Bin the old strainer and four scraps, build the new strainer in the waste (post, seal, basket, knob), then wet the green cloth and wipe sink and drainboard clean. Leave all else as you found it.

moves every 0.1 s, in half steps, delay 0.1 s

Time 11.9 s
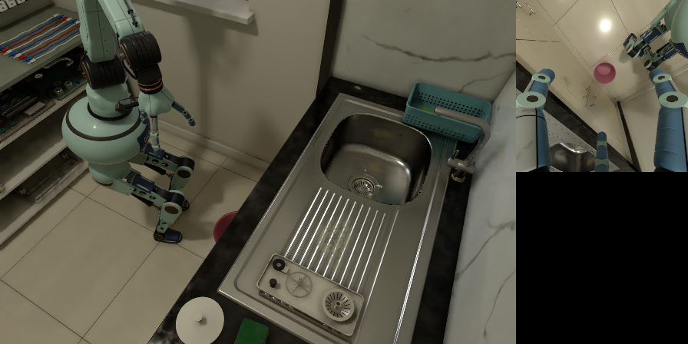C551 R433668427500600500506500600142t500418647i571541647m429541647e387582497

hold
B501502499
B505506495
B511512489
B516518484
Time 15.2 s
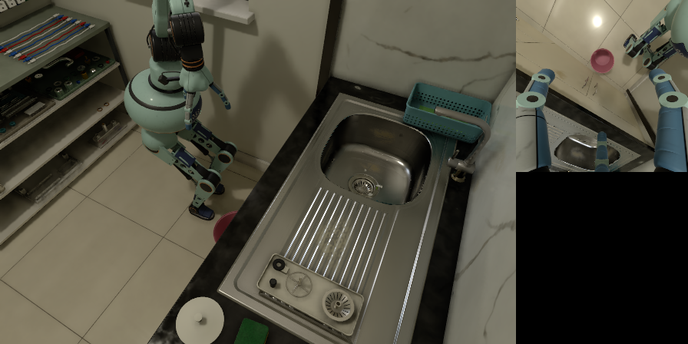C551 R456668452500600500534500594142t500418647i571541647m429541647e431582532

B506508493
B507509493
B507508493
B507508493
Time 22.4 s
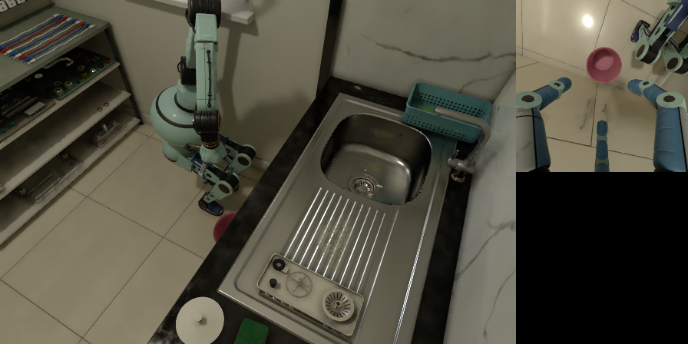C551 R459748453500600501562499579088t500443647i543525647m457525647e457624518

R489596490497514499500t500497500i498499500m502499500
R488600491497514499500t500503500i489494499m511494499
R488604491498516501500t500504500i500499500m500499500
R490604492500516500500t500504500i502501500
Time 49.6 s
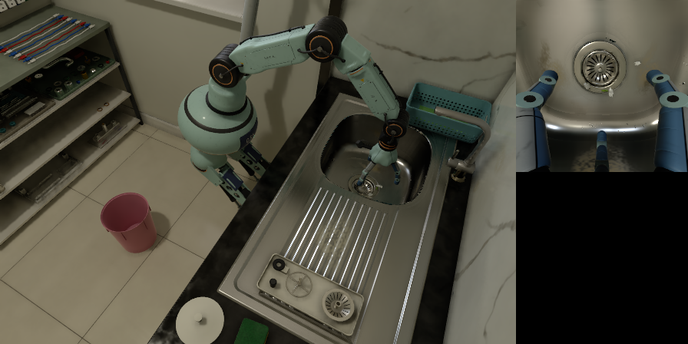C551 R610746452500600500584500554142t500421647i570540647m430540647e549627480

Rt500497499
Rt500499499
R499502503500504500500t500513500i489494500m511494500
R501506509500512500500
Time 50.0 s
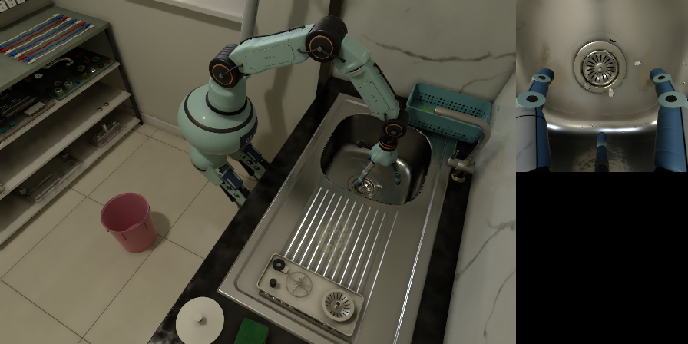C551 R610746452500600500585500553142t500418647i571541647m429541647e549627480

R501510516500520500500t500511500m510495500
R497514523500528500500t500507499i492495499m509495499
R498514527500532500500t500505500i491495500m510495500
R499514529500534500500t500505500i490494500m510494500
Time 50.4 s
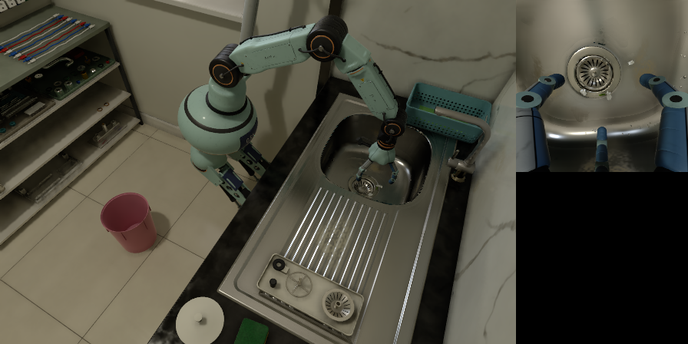C551 R609749456500600500593500538116t500433647i557533647m444533647e550628481

R501514528500534500500t500506500i490494500m511494500
R499514529500534500500t500507500i490494500m510494500
R499516529500534500500t500508500i490494500m510494500
R499516529500532500500t500508500i490494498m510494496
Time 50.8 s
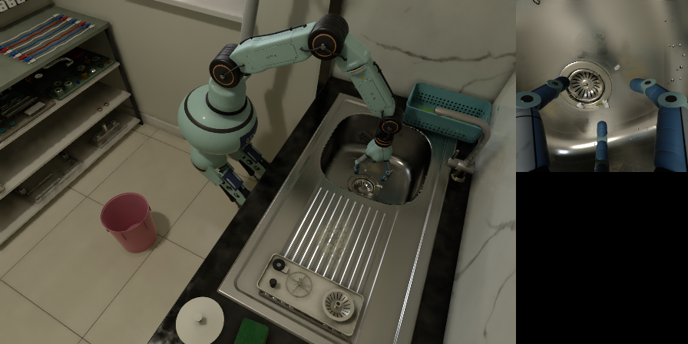C551 R609752463500600499599500512092t500441647i545526647m456526647e551628484

R499516529502532499500t500508500i490494494m510494492
R499514529502534499500t500509500i490494490m512493487
R498514527500534500500t500508500i489494488m511494490
R501514528500532500500t500512494i490495492m510494494
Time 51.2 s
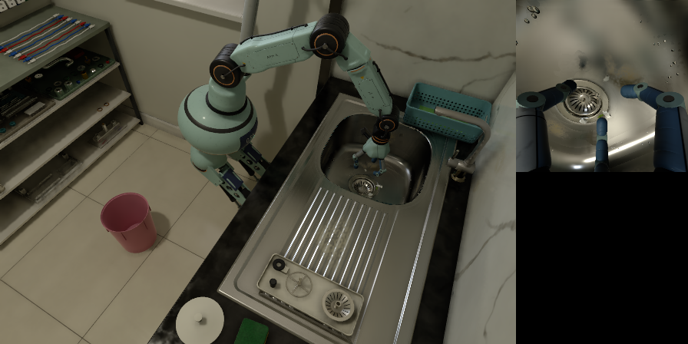C551 R609755469500600500599500486064t500451647i532518639m470517636e552629486

R500512523500528500500t500512490i491495496m509495498
R499510517500522500500t500512487i492495498m510494499
R499506510500514500500t500511491i493496499m505497499
Rt500509495m505497499
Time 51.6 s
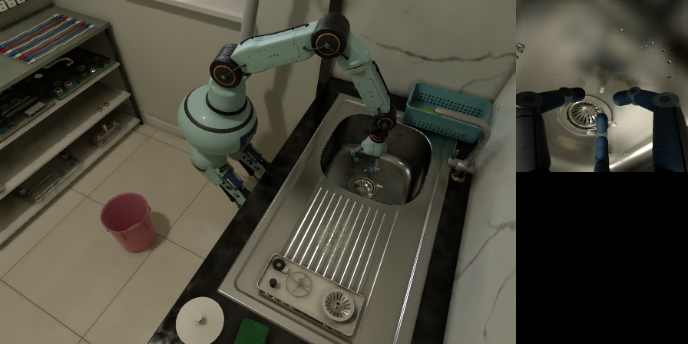C551 R609758473500600500595500467037t500467635i521512633m481511633e554629489

Rt500507499i496498500m503498500
Rt500505500i496498500m502499500
Rt500505500
Rt500507500
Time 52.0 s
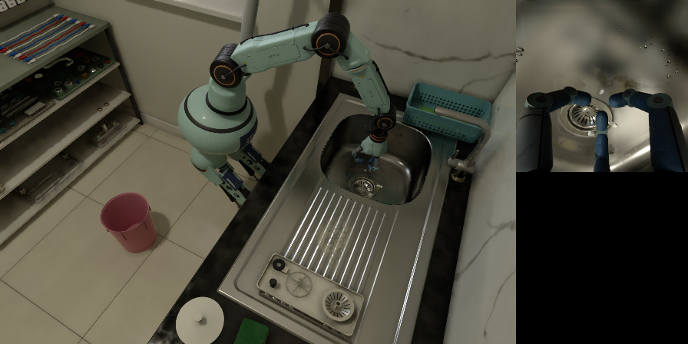C551 R609758474500600500594500466025t500476633i516509633m485509632e554630489

hold
Rt500501499i499499499m502499499
Rt500501499i496497498m504497498
Ri499500500m501500500
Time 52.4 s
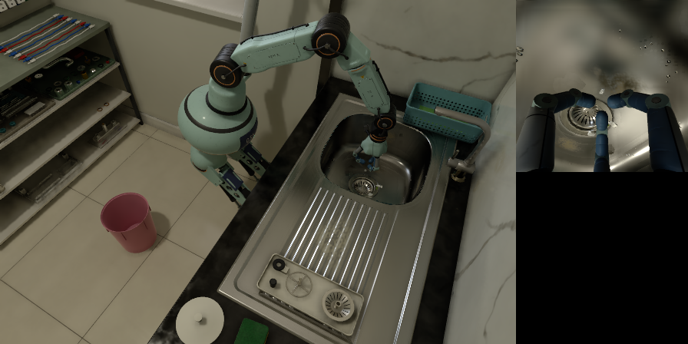C551 R609758474500600500594500466019t500481632i515508632m485508632e554630489

Rt500503499i498499499m502499499
Rt500501501i502501501m498501501
R500502500t500498501i504502501m496502501
R502510499
R502520499
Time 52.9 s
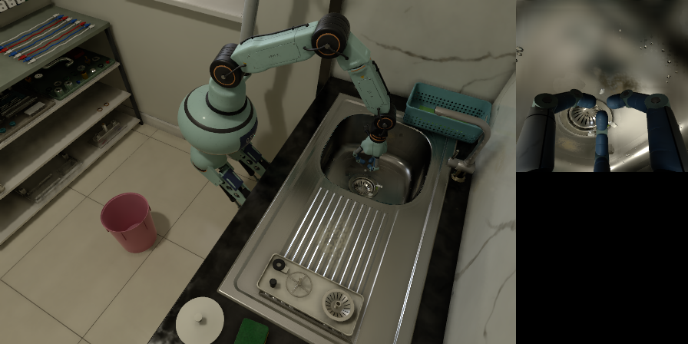C551 R609758474500600500594500466020t500481633i515509632m485509632e554630489

R502530499
R503534498
R503532498
R502526499
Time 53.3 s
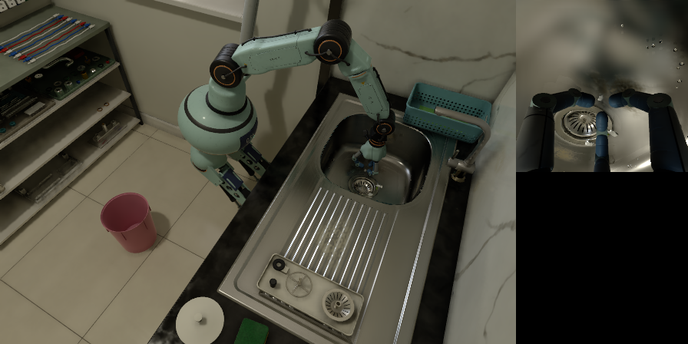C551 R610765473500600500594500466023t500480633i517510633m483510633e556634488

R500518500
R500512500
R500510500i501501501
R500512500i502501502
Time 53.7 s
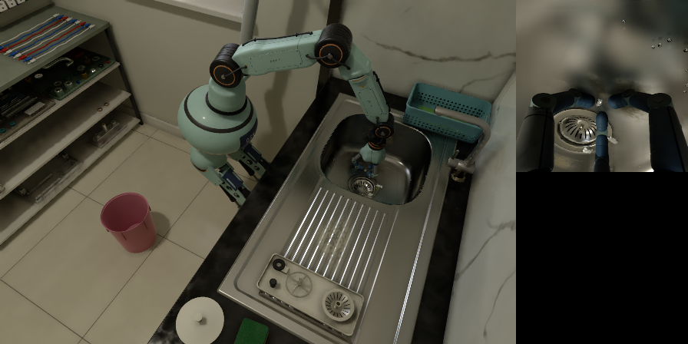C551 R610767473500600500594500466022t500480632i516509631m483510633e557637488

hold
hold
R496506500t500504501i498499502m504498500
R496504500
R496504500t500504501m504498500
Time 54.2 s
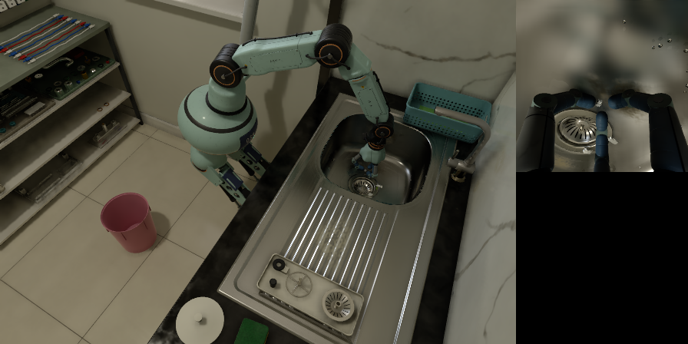C551 R610767473500600500594500466019t500483632i515509631m485509633e557637488

Rt500503501i498498502m504498500
Rt500503501i498498502m504498500
Rt500503501i497498502m504497500
Rt500504500i497498501m504497500
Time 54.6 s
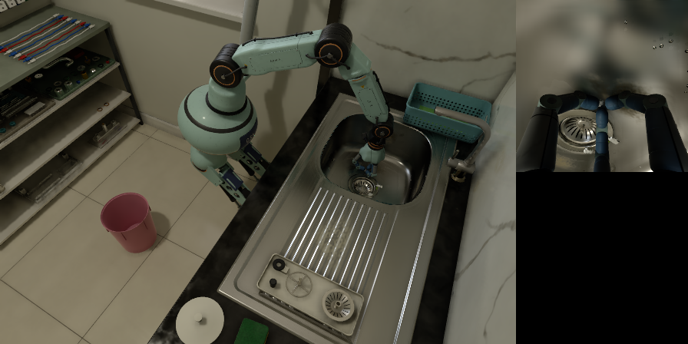C551 R609767473500600500594500466010t500487632i512507631m489506633e557637488

Rt500504500i497498501m504497500
Rt500504501i497498501m505498500
Rt500500499i499500499m502499498
Rt500502498i496498497m505497496
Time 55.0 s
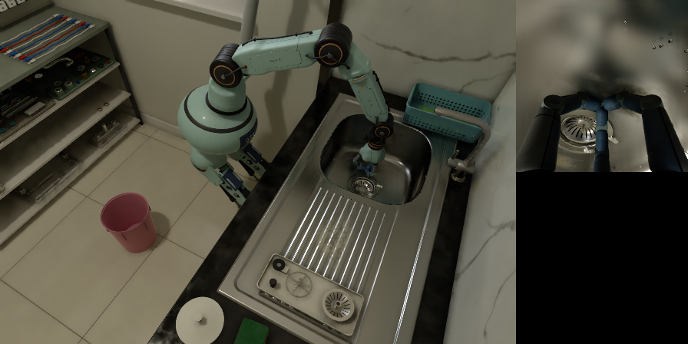C551 R609767473500600500594500466004t500490633i509505633m492505634e557637488

Rt500502497m505497495
hold
hold
hold
R498496501
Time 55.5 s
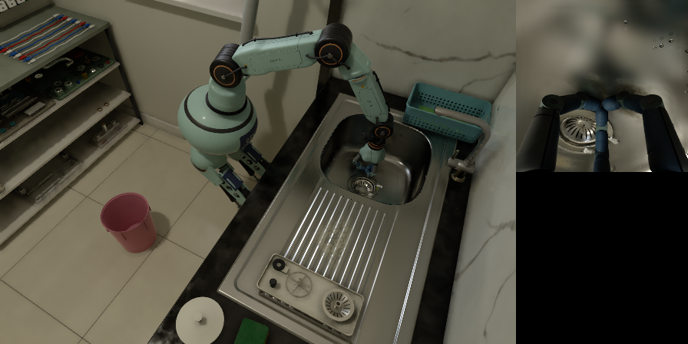C551 R609767473500600500594500466005t500490632i510505631m492504633e557637488

R498488501
R500484500
R502482499
R502480499
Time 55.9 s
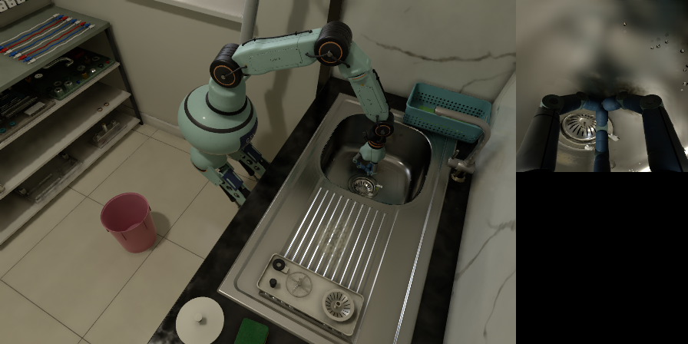C551 R609765473500600500594500466004t500490632i509505632m492505633e556635488

R502480499
R500482500
R500482500
R500482500
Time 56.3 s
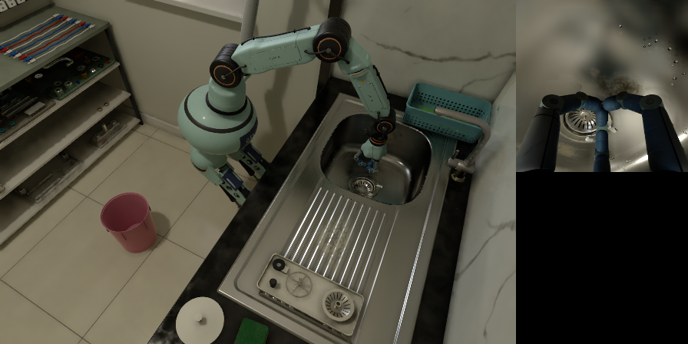C551 R610761473500600500594500466004t500490632i509505632m492505633e555632488

R498484501
R498490501
hold
hold
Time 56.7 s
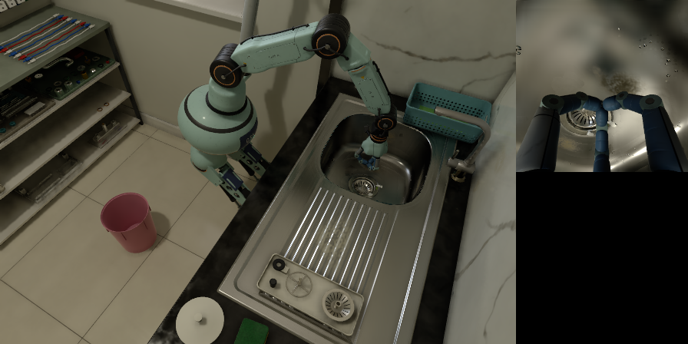C551 R609758473500600500594500466004t500490632i509505632m492505633e554630489

hold
R493476497
R484448493500502500500
R474420492500504500500
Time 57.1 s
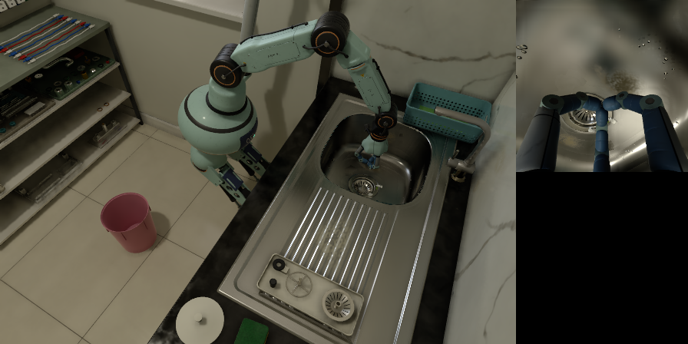C551 R608754473500600500594500466004t500490632i509505632m492505633e553628489

R466402490
R465394489501504502500
R465396489501504502500
R456402485501504502500
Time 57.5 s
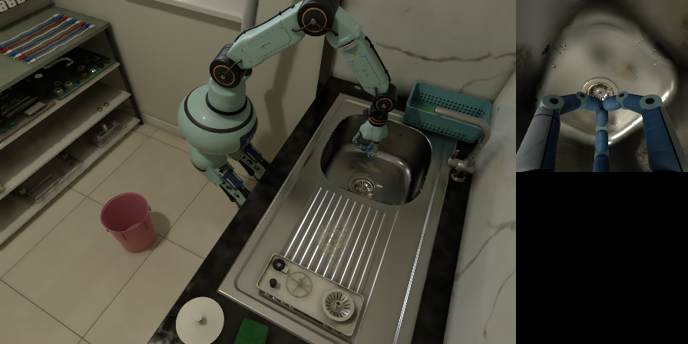C551 R601733471500600500593500463004t500490632i509505632m492505633e542612490

R443408479501504502500
R428420474501508502500
R415432472499510503500
R405452471499512503500
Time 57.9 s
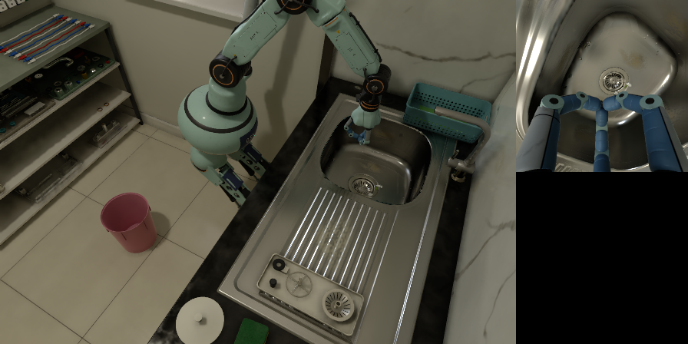C551 R587714466500600500591500459004t500490632i509505632m492505633e527598492

R398470471501512502500
R395482470501512502500
R395492470498512501500
R392498470499512503500
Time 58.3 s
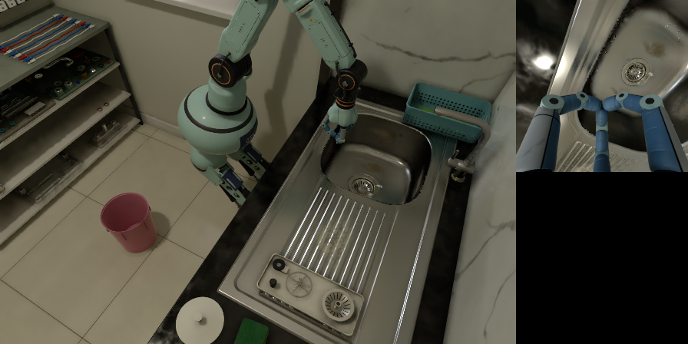C551 R565707459501600500587500451004t500490632i509505632m492505633e511588494

R392500470499512503500
R394502469499512503500
R391504468501514502500t500502499m504496496
R391502468499514503500
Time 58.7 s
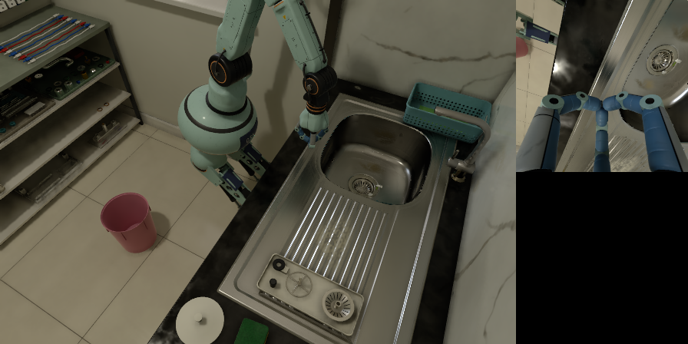C551 R541707453500600500582500443004t500490632i509505632m492505633e500583497

R391500468498512501500
R390500469498512501500
R391500471499512503500
R393502472499512503500
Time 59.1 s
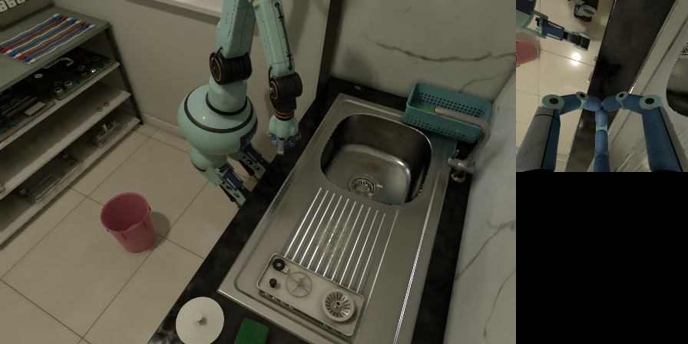C551 R517707446501600500576499435004t500490632i509505632m492504633e494581500

R393502472499512503500
R390504474499512503500
R388508475499512503500
R390514478499514503500
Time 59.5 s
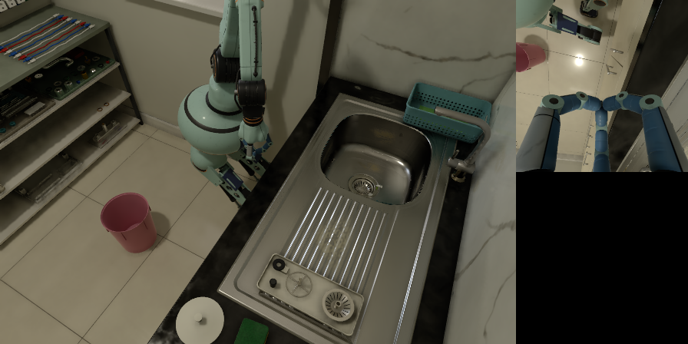C551 R493708440501600500570499429004t500490632i509505632m492504633e491581499

R392520481499514503500
R394528488500512504500
R394534492500512504500
R394542499499514503500
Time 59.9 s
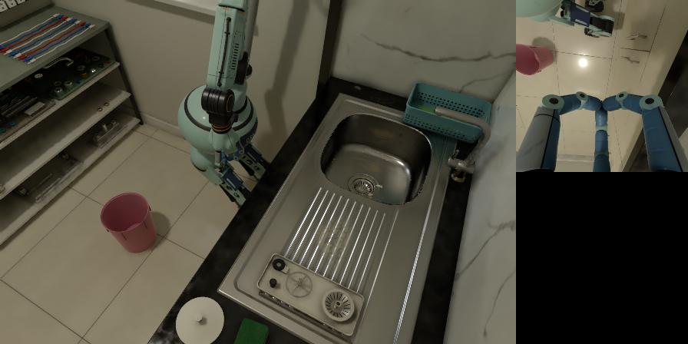C551 R470713437501600500562500422004t500490632i509505632m491504633e488582490

R399548503499514503500
R401552511499514503500
R404556516499512503500
R404562524499512503500
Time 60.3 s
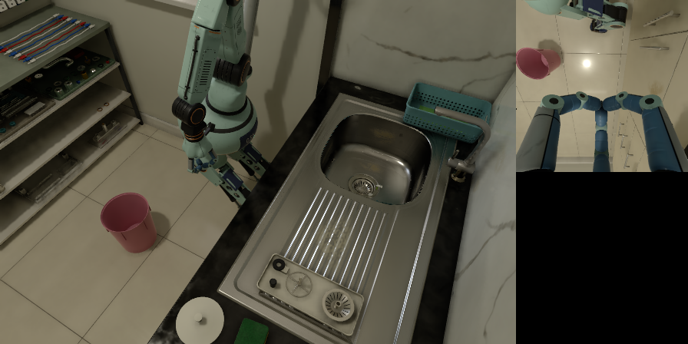C551 R448723439501600500554499416004t500490632i509505631m491504632e478586477

R406564527499512503500
R408564526499512503500
R409564523502512503500
R405564525502514503500
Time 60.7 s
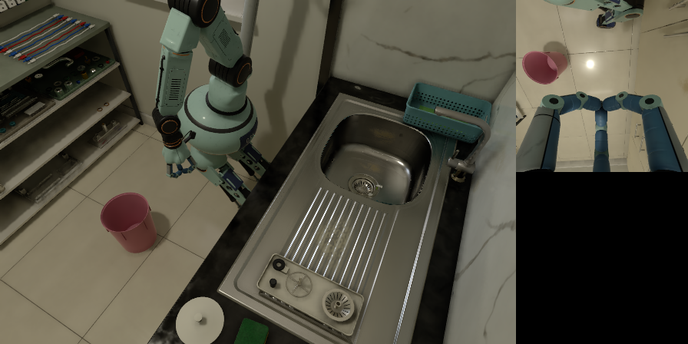C551 R428737444501600500546499411004t500490632i509505631m491504632e460594465

R404564526499514503500
R404564526499512503500
R409564523499512503500
R410566522499512503500
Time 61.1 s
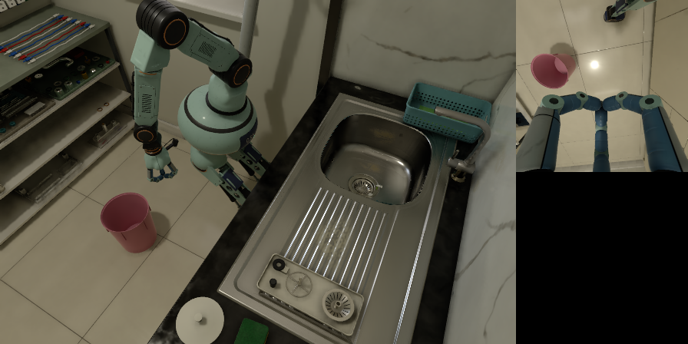C551 R407750449500600500537500407004t500490632i509505631m491504632e439605459

R411568524501512502500
R413568530501512502500i497498498m505498497
R415568533499514503500
R418570534499512503500
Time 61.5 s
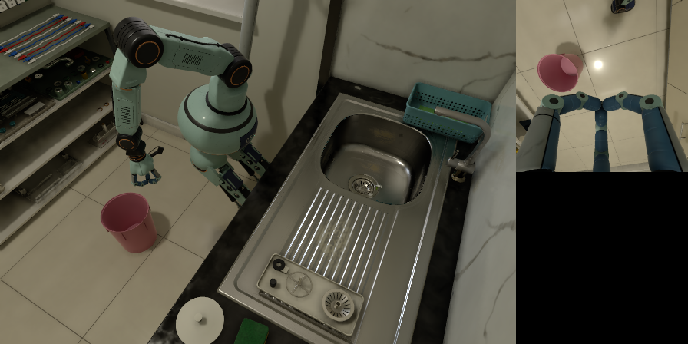C551 R388765455500600500528500404004t500490632i509505631m492504632e420619460

R420570535500510500500
R421572536500510500500
R425574539499512503500
R426576541499512503500
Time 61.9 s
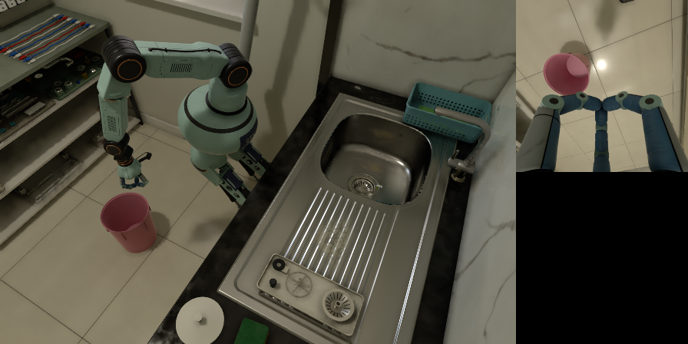C551 R371780463501600500520500402004t500490632i509505631m492504633e404635465

R427576542501510502500
R430576543501510502500
R431578545499510503500
R431578545499510503500
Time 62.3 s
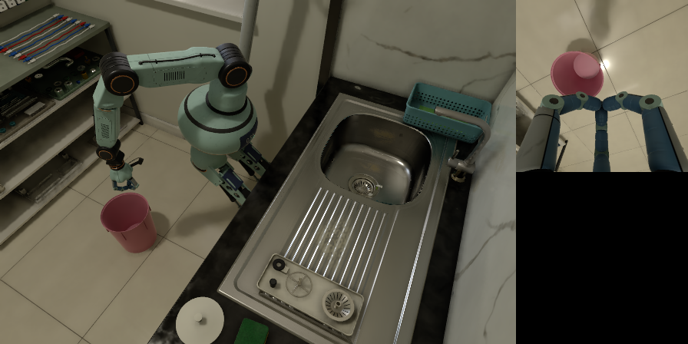C551 R355797473501600500512500401004t500490632i509505631m492504632e392653474

R430578543501510502500
R428576539501510502500
R430574538499510503500
R444558532499508503500i497497497
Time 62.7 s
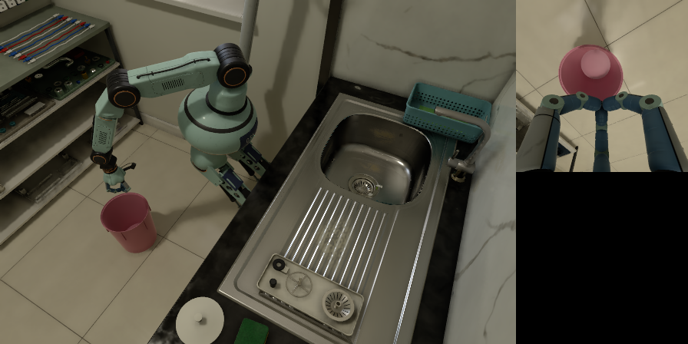C551 R340814482501600500504500400003t500490632i509505632m492504632e385674485

R461538521499506503500
R480520510
R495506503
hold
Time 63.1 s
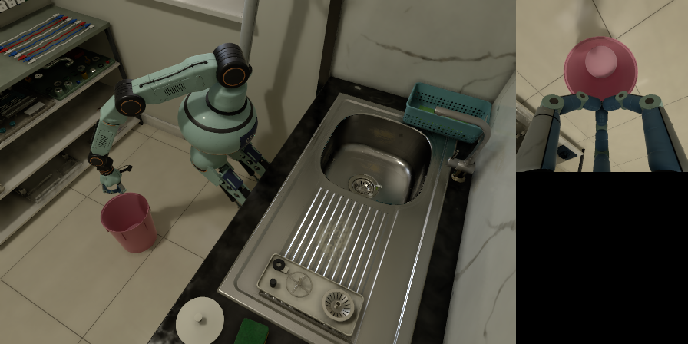C551 R333821486501600500501500400003t500490632i509505631m493504632e385689492

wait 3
Rt500501500i498498499m502499499
Rt500500501i499500500m501500500
Rt500498500i502501500m498501500
Rt500495500i504502500m496502500
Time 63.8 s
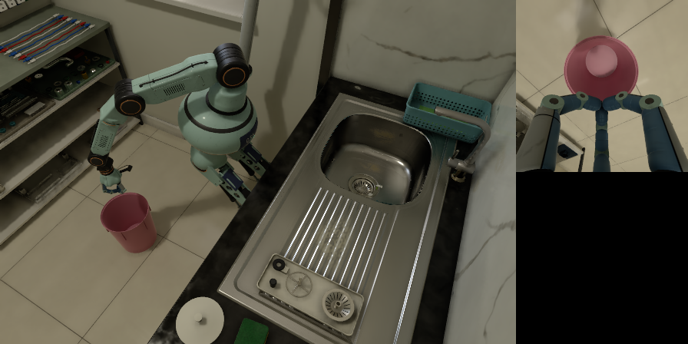C551 R333821486500600500501500400003t500490632i509505632m493504633e385689492

Rt500489500i510506500m488507499
Rt500489501m486508500
Rt500493500i507504501m491506500
Rt500497500
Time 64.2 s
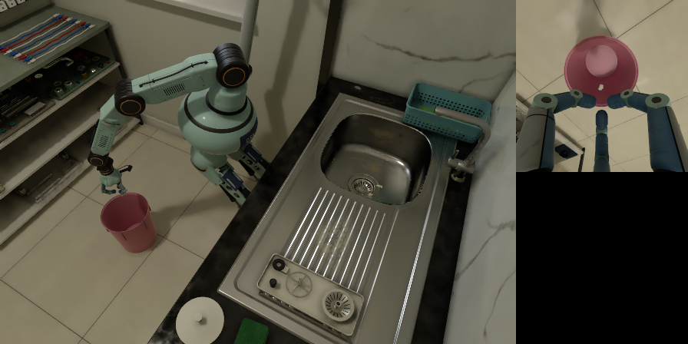C551 R333821486500600500501500400022t500480632i516509632m484509632e385689492

hold
Ri501501500
hold
hold
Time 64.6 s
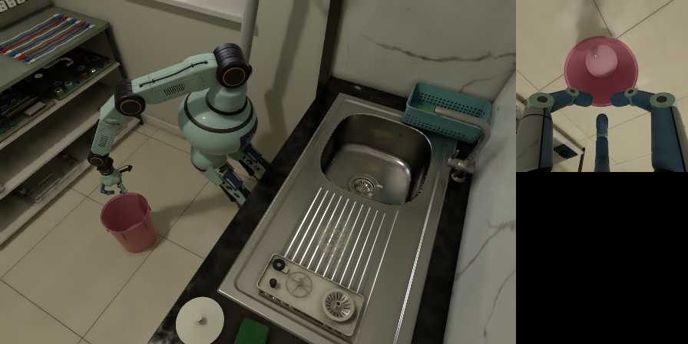C551 R333821486500600500501500400030t500477632i520511632m480512632e385689492

hold
R515484491500496500500t500502499i498499499m502499499
R534466479500490500500t500504499i495497498m504497498
R551448469500486500500t500501500i499499500m501499500
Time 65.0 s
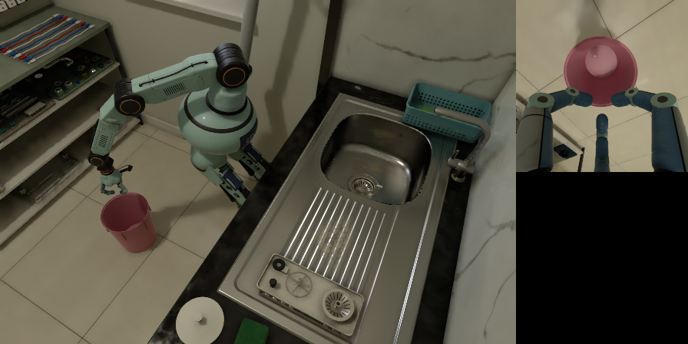C551 R334820485500600500502500400030t500477632i520511632m480512632e384686490

R561434462500482500500t500502499i497498499m503498499
R566428459502480499500t500498501i502501501m499501501
R568428458501482497500i502501501m499501501
R568426458501482497500
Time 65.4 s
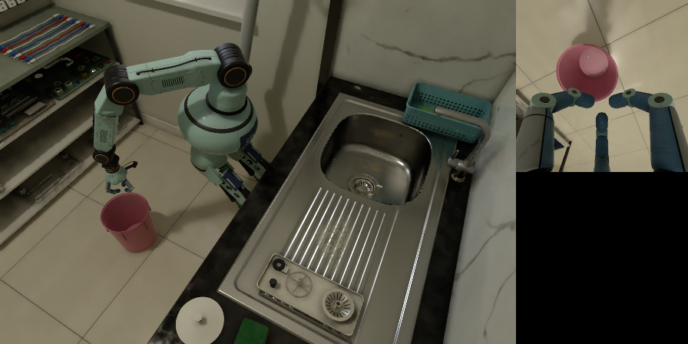C551 R347806477499600500514500401024t500480632i517510631m483510631e387666481

R569424460501480497500
R568426458499480498500
R568430458499482498500
R571430459501480497500
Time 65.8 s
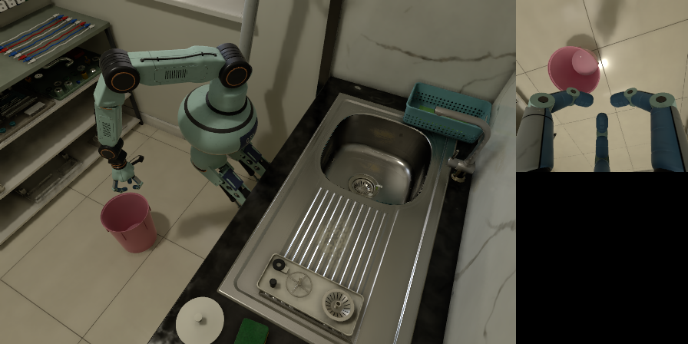C551 R362790468499600500528500404028t500478633i519511632m481511632e395647471

R570430462501480497500
R571432463499482498500
R573432467499480498500
R576434470501478497500
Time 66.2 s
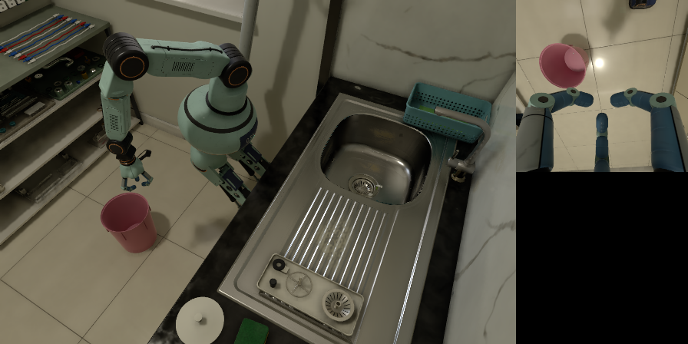C551 R378774460499600500542500409028t500478633i519511632m481511632e408630463

R580434470501478497500
R584436469499476498500
R585438471499476498500
R587438473502478499500
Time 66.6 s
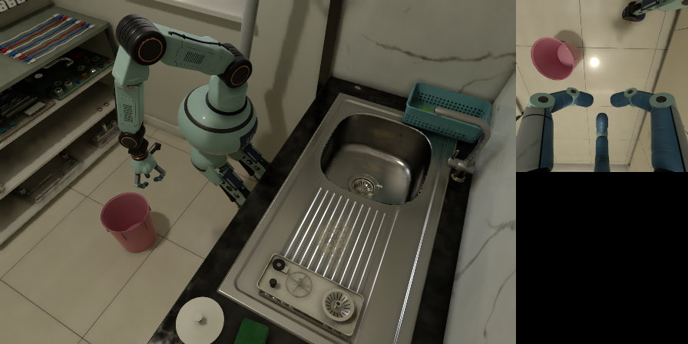C551 R395760453499600500557500418028t500478633i519511632m481511632e424615459

R588438474502478499500
R588440474501476497500
R590440475501476497500
R590438478499478498500
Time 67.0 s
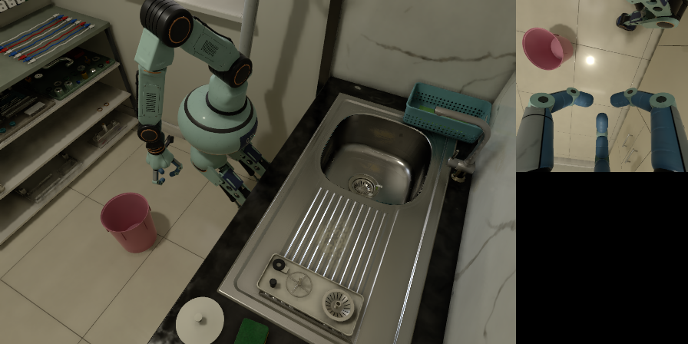C551 R415746448499600500571501429028t500478633i519511632m481511632e445602460

R590438478499478498500
R589440476501476497500
R587444473501476497500
R588442472501478497500
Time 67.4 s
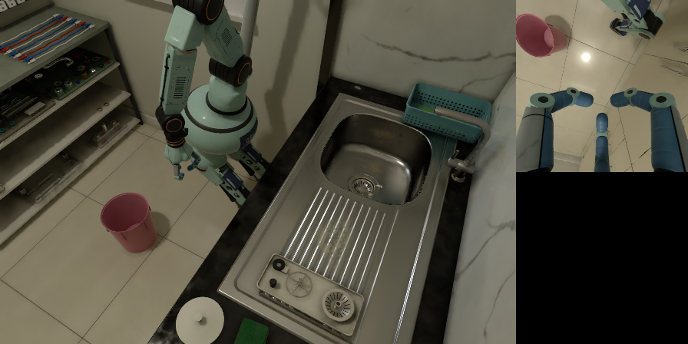C551 R435732443499600500582501443028t500478633i519511632m481511632e465592467

R590444475502478499500
R591448480500476500500
R596452481499476498500
R598454484501476497500
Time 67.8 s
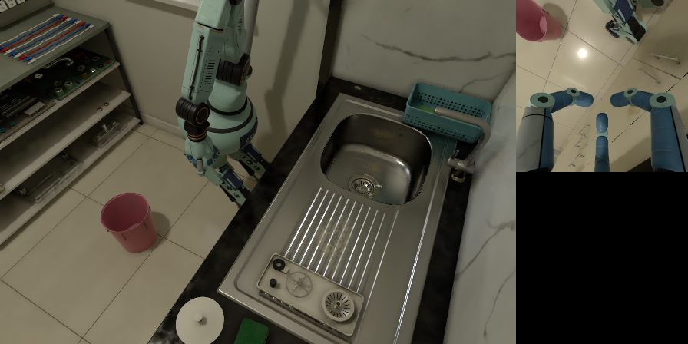C551 R455720438498600500591501458028t500478633i519511632m481511632e481585479

R599458486501476497500
R603466488501478497500
R605474492501478497500
R607482495501478497500
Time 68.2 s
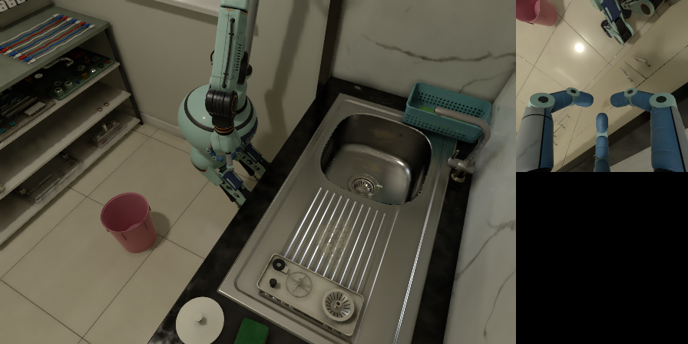C551 R477711435499600500597501475028t500478633i519511632m481511632e489582491

R608488497501478497500
R609494499501478497500
R610496503501480497500
R610498503501480497500
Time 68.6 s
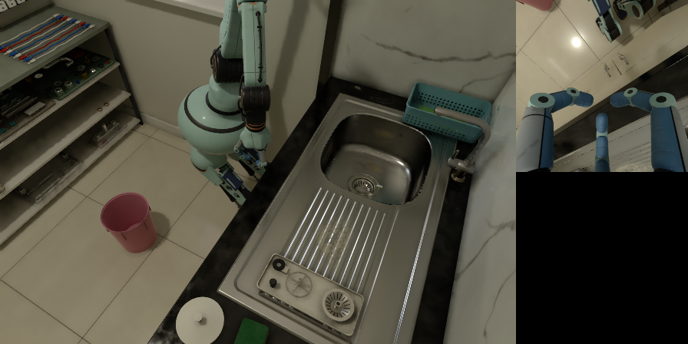C551 R500708435499600500600501492028t500478633i519511632m481511632e493582494

R610500500501478497500
R610500500501478497500
R611500505501480497500
R608500509501480497500
